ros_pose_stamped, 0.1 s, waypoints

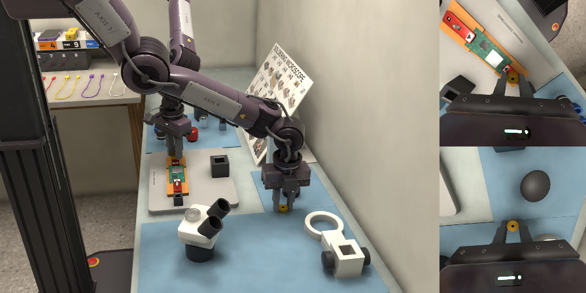R 526 -174 17, 0 0 -100, 100 1 0, 24. L 260 74 52, 0 0 -100, -64 77 0, 25. Base. Camera 269 -968 655, 10 86 -49, 99 -12 -1
right_pose: {position: {x: 0.5257, y: -0.1742, z: 0.0171}, orientation: {x: -0.704, y: -0.711, z: 0.000, w: 0.002}}
right_gripper: {position: 0.0245}
left_pose: {position: {x: 0.2604, y: 0.0736, z: 0.0517}, orientation: {x: 0.342, y: -0.940, z: 0.000, w: 0.001}}
left_gripper: {position: 0.0251}
base: {forward: 0.0000, left: 0.0000, turn_left: 0.000}

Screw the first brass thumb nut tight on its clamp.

right_pose: {position: {x: 0.5255, y: -0.1746, z: 0.0172}, orientation: {x: -0.704, y: -0.711, z: -0.001, w: 0.002}}
right_gripper: {position: 0.0125}
left_pose: {position: {x: 0.2598, y: 0.0738, z: 0.0527}, orientation: {x: 0.275, y: -0.961, z: 0.000, w: 0.001}}
left_gripper: {position: 0.0193}
base: {forward: 0.0006, left: -0.0001, turn_left: 0.000}
